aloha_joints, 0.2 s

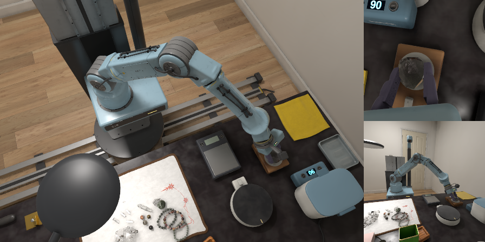R joints -46 47 -6 80 -36 22 -137, 619 456 46, 59 24 -77, 36 -93 -1, 40. Torso joints 355. Camera 746 44 970, -39 17 -91, 39 92 0
[-0.804, 0.821, -0.102, 1.388, -0.622, 0.380, -2.397, 0.56, 0.355]

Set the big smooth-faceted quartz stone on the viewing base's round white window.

[-0.805, 0.822, -0.103, 1.390, -0.621, 0.379, -2.395, 0.42, 0.355]
